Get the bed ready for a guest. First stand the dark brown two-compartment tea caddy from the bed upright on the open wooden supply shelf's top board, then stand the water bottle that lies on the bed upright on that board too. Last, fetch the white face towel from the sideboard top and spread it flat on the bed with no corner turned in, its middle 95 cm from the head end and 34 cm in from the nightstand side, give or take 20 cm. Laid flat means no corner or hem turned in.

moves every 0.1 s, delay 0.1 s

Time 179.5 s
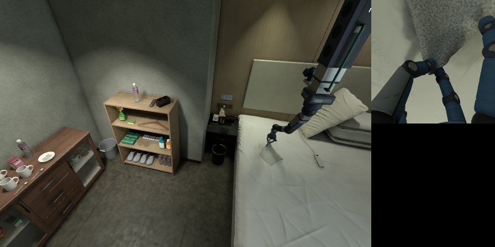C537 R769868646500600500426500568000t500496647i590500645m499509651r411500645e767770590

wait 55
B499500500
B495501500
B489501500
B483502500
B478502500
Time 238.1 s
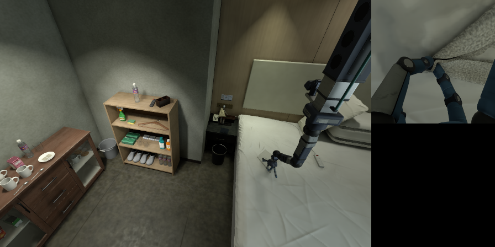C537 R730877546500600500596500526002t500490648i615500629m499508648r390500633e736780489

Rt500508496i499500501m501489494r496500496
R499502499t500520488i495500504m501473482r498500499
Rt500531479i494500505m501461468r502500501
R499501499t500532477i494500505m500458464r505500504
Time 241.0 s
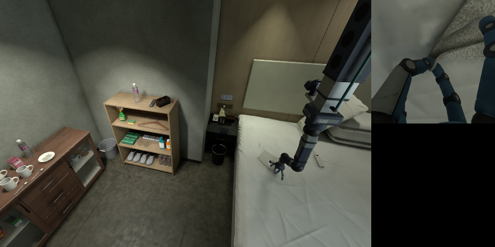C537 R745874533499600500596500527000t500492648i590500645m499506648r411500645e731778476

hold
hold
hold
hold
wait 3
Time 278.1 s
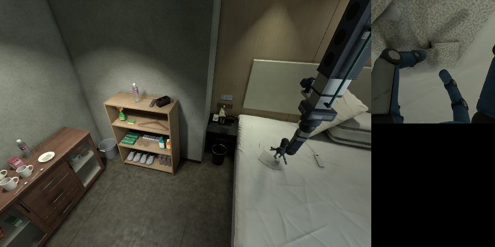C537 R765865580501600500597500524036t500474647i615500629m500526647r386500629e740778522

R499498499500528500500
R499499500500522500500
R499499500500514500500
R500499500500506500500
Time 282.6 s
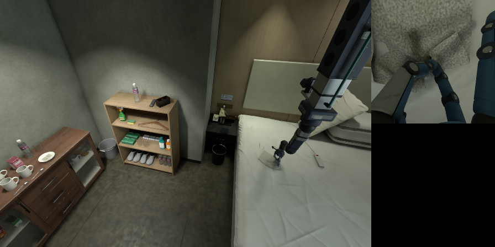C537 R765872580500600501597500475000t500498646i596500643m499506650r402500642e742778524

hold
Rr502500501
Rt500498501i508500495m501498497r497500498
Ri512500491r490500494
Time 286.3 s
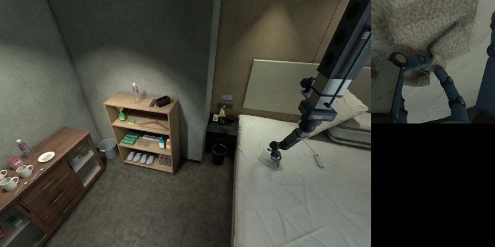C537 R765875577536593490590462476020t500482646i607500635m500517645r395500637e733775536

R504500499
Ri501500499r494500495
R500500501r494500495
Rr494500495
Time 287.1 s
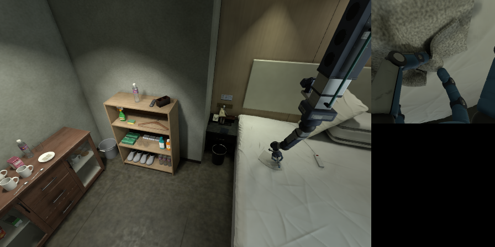C537 R767875577536593490589462476022t500481647i614500629m500519647r386500630e733775535

Rt500505500m500495500
Rt500505500m500495500
Rt500505500m500495500
Rt500506500m500495500
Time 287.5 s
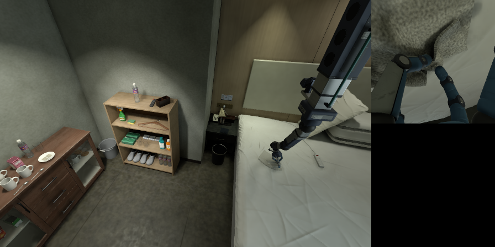C537 R767875577537593490589462476011t500487647i615500629m500514647r386500629e733775535

Rt500506500m500495500
Rt500506500m500494500
Rt500506499m500494499
Rt500507499m500492499
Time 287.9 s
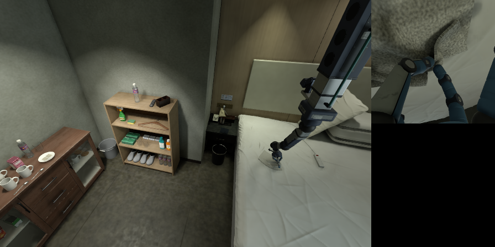C537 R767875577537593490589462476003t500492648i615500629m500511648r386500629e733775535

Rm500491499
Rt500512494i499500501m500484492r501500500
Rt500523485i495500505m500468478r503500503
Rt500532477i494500505m500456463r506500505
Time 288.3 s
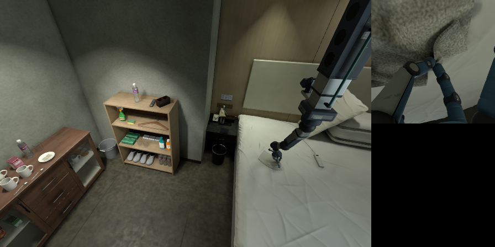C537 R767875577537593490589462476000t500495648i614500629m500510650r387500630e733775535

Rt500529478i494500505m500459464r506500505
Ri492500506r506500505
Rr506500505
Ri497500502r507500505
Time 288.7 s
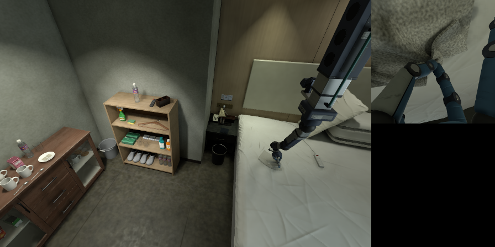C537 R767875577537593490589462476000t500499646i603500638m500507649r393500635e733775535

Ri499500500
hold
R502495500501500504500r504500502
R506489499502500510500r504500502
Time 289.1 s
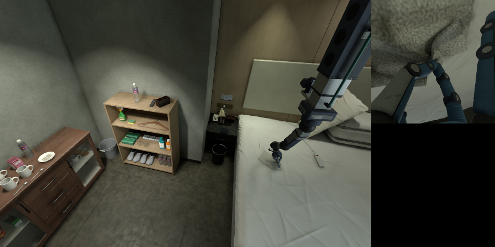C537 R767874577536593491590463476000t500499646i597500643m500507649r399500640e734776534

R509485498503500513500r504500502
R509484499504500513500r505500502
R506488499503500509500r505500502
Rr505500502
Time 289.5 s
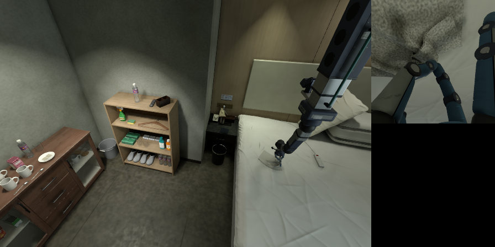C537 R770868576519598495595481475000t500499646i596500643m500507649r405500643e738778524

Rr504500502
Rt500497500i507500495m500497498r498500499
Ri512500492r489500494
Ri515500490m500497498r483500490
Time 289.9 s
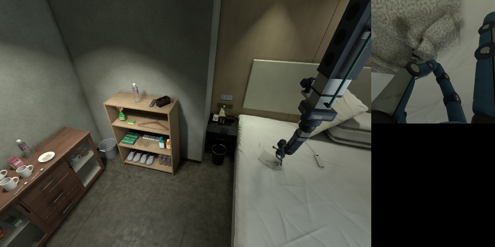C537 R770868576517598496595482475000t500496647i597500643m500508649r408500644e738778524

Rt500510493i509500494m500481488r493500496
R503498498500500503500t500508494i504500497m500485490r498500499
R507495493502500507500t500495499i504500497m500500496r496500498
R512492489503500510500t500482500i505500496m500517499r490500493
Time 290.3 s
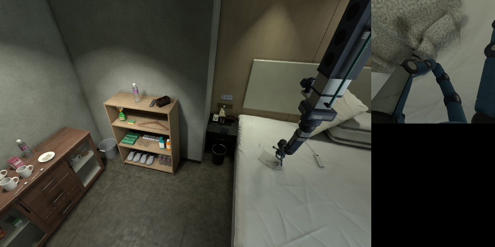C537 R770867576514599496596486475000t500495646i608500635m500506647r397500638e739779522

R512492487503500511500t500479501m500523501r490500492
R510493492502500509500t500481501i504500496m500521502r493500494
R504497495i503500497m500512501
Ri503500497
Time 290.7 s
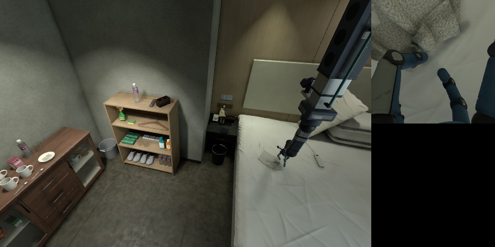C537 R774864571500600500597500474037t500473646i611500632m500527647r387500630e741779518

Rt500499500m500501500
hold
R500500501500495500500t500497500m500503500
R498501502500487500500t500494500m500507500
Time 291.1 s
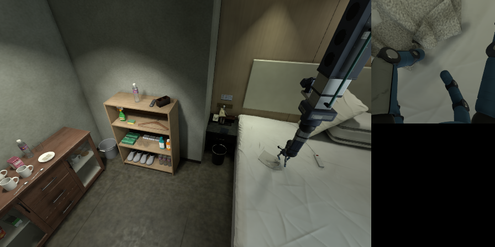C537 R774864571500600500597500475042t500471646i611500632m500529647r386500629e741779518

R496502503500480500500t500490500m500510500
R494503503500474500500i504500496
R494503504500472500500
R494503504500471500500
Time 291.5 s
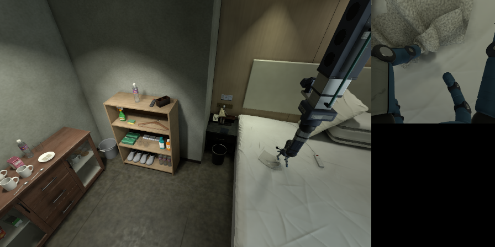C537 R772865572500600500600500508061t500461647i611500632m500538647r386500629e741779519

R494502504500471500500
R494503502500471500500
R494503503500471500500
R494503503500471500500
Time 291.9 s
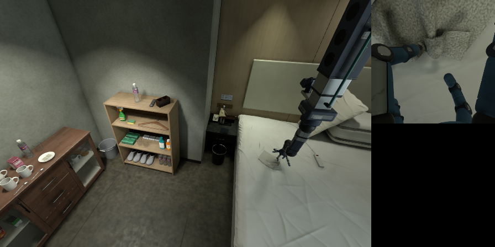C537 R770866574500600500586500550063t500461646i611500632m500539647r386500629e740779519

R494502504500471500500
R494502503500472500500
R493504503500472500500
R494507502500473500500
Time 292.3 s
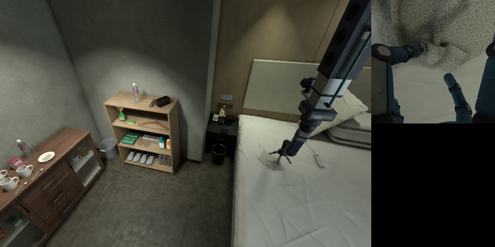C537 R767867576501600500557499582063t500461646i611500632m500539647r386500629e740779520

R496512502500479500500
R498517502500490500500
R499518501500497500500
R500515499
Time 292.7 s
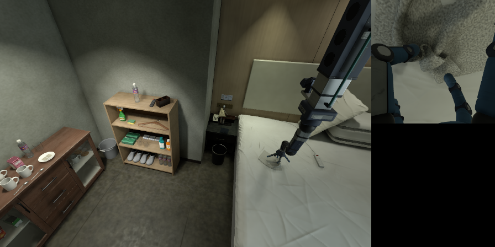C537 R765873576501600500534500594063t500461646i611500632m500539647r386500629e741778524

R500509499
hold
hold
R500500500
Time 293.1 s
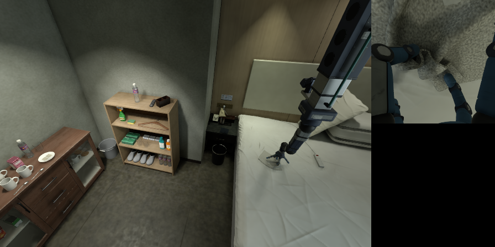C537 R765877576501600500534500594063t500461646i611500632m500539647r386500629e742778525

hold
Rt500503500i503500497m500496500
Rt500507500m500492500
Rt500510500m500489500
Rt500511500m500488500
Rt500511500m500488499
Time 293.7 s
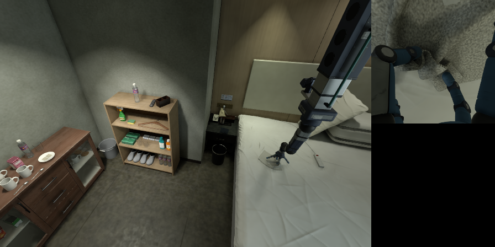C537 R765877576501600500534500594047t500469647i611500633m500531647r386500629e742778525

Rt500511500m500488499
Rt500511500
Rt500505500m500495500
R500501500t500505500m500495500
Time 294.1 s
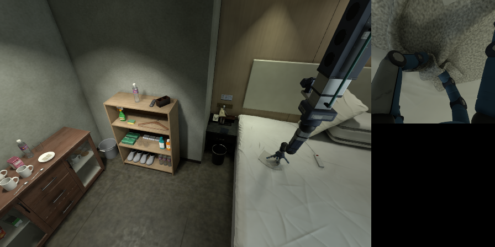C537 R765877576501600500534500594021t500482647i611500633m500519646r386500629e742778525

Rt500509495i503500498m500486493r502500502
R500500500t500518490i499500500m500474485r506500505
Rt500519489i496500503m500474484
Rt500514493i494500505m500481489r506500505
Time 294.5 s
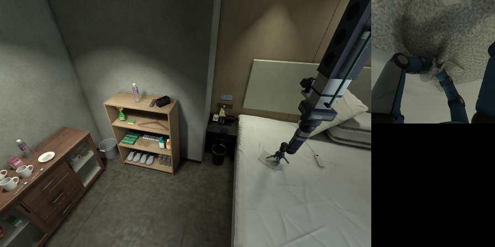C537 R765877576501600500534500594007t500488644i610500633m500511643r389500632e742778525

Rt500512494i494500505m500484491r506500505
Rt500510495i493500505m500486493r506500505
Rt500508496m500489494r507500505
Rt500506497i496500503m500491496
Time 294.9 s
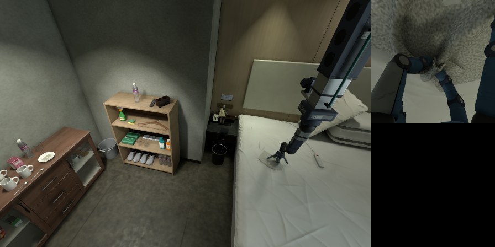C537 R765877576501600500534500594008t500488645i603500639m500511644r396500638e742778525

R500498500t500506497i499500500m500492496r501500501
R500496500t500502499i505500496m500498499r494500496
R500494500t500497500i506500495m500504501r493500495
R500493500t500496501i515500488m500506502r489500491
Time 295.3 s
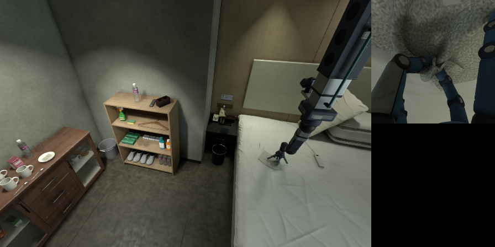C537 R765876576501600500534500594010t500486646i600500640m500512645r396500638e742778524

R499495500t500496501
Rm500504501r493500494
Rt500499500i507500494m500501500
hold
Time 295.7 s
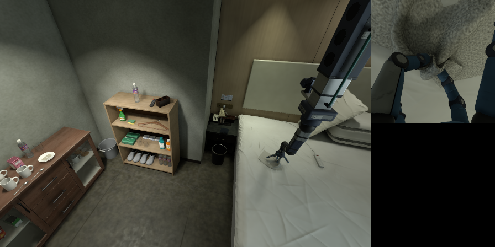C537 R765874576501600500534500594020t500482647i612500632m500518647r387500631e741778523

Rt500501500i503500497m500499500
Rt500504500i501500499m500496500
Rt500506500m500495500
Rt500506500m500494500
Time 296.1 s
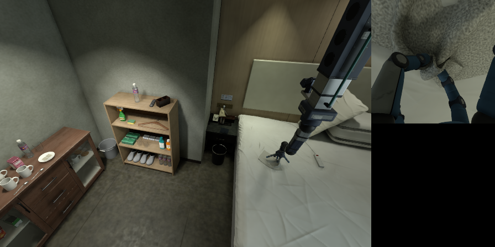C537 R765874576501600500534500594017t500484647i615500629m500517647r385500629e741778523

Rt500506499m500494499
Rt500507499m500493499
Rt500507499m500493499
Rt500507499m500492499
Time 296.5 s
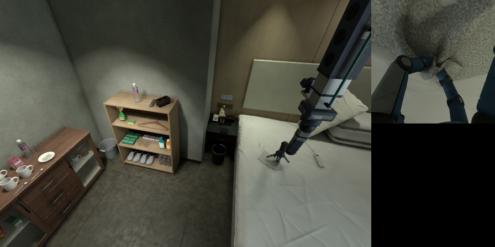C537 R765874576501600500534500594010t500488648i615500629m500514648r385500629e741778523

Rt500509495i499500501m500487493r501500500
Rt500521488i496500504m500471482r503500503
Rt500530480i494500505m500460469r506500505
Rt500531478i494500505m500458466r506500505
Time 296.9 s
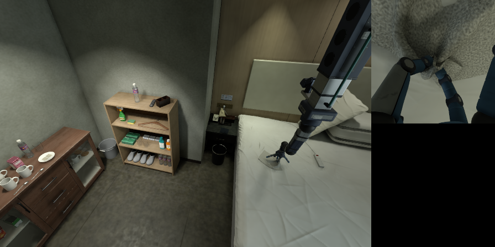C537 R765874576501600500534500594006t500490648i613500631m500512648r387500631e741778523

Ri494500505m500459467r506500505
Ri494500505r506500505
Ri494500505r507500505
Ri494500504
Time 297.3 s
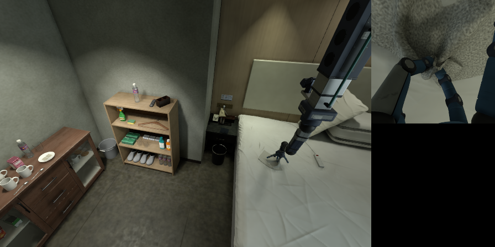C537 R765874576501600500534500594005t500491648i606500636m500511648r394500637e741778523

R502496500
R505490501i497500502r504500502
R507486501i496500503r504500502
R507484500r505500503
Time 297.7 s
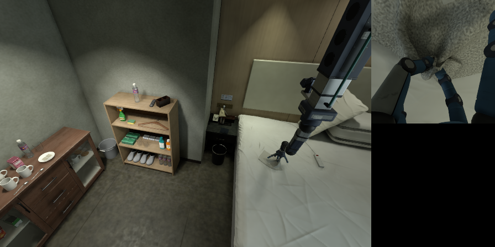C537 R767871576501600500534500594005t500491648i601500640m500511648r401500641e741778522

R506488500i498500501r505500503
R503495500i502500499
hold
Rr501500500
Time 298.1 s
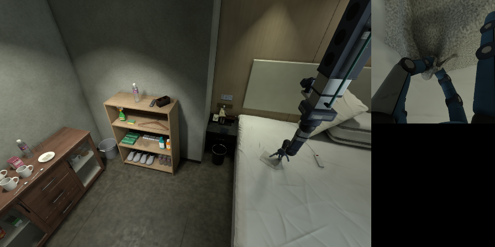C537 R769867576501600500534500594005t500491648i597500642m500511648r406500644e741779521

hold
Rr501500500
R499500497r502500501
R497501491500499500500r503500501
